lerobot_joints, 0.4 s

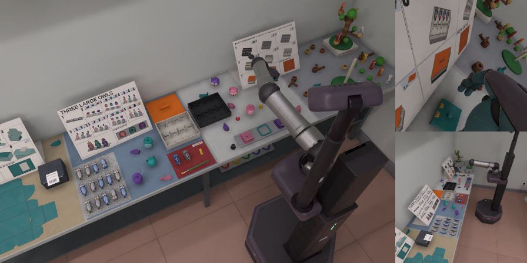R joints -6 83 -47 40 12 57 80, 730 -208 55, 0 1 -100, 8 -100 -1, 70, tips 15 4 124, 23 89 125, 6 90 126, -10 40 66, -22 39 59. Torso joints 679. Base. Camera -404 719 1526, 54 -21 -81, -42 -91 -5
{"j1.pos": -6.2, "j2.pos": 83.0, "j3.pos": -47.0, "j4.pos": 40.5, "j5.pos": 11.9, "j6.pos": 56.9, "j7.pos": 79.5, "grip.pos": 73, "thumb_x.pos": 15.3, "thumb_y.pos": 4.1, "thumb_z.pos": 124.5, "index_x.pos": 23.2, "index_y.pos": 88.9, "index_z.pos": 125.3, "middle_x.pos": 5.9, "middle_y.pos": 90.0, "middle_z.pos": 125.6, "ring_x.pos": -9.8, "ring_y.pos": 40.0, "ring_z.pos": 65.7, "little_x.pos": -21.5, "little_y.pos": 38.8, "little_z.pos": 59.5, "t1.pos": 679.4, "forward.pos": 0.0, "left.pos": 0.0, "turn_left.pos": 0.0}

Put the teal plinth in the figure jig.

{"j1.pos": -6.3, "j2.pos": 85.0, "j3.pos": -46.7, "j4.pos": 40.8, "j5.pos": 11.8, "j6.pos": 55.1, "j7.pos": 80.3, "grip.pos": 73, "thumb_x.pos": 15.4, "thumb_y.pos": 3.5, "thumb_z.pos": 124.5, "index_x.pos": 23.2, "index_y.pos": 89.1, "index_z.pos": 125.3, "middle_x.pos": 5.9, "middle_y.pos": 90.1, "middle_z.pos": 125.5, "ring_x.pos": -9.9, "ring_y.pos": 40.0, "ring_z.pos": 65.9, "little_x.pos": -21.1, "little_y.pos": 39.1, "little_z.pos": 59.6, "t1.pos": 679.4, "forward.pos": 0.0, "left.pos": 0.0, "turn_left.pos": 0.0}
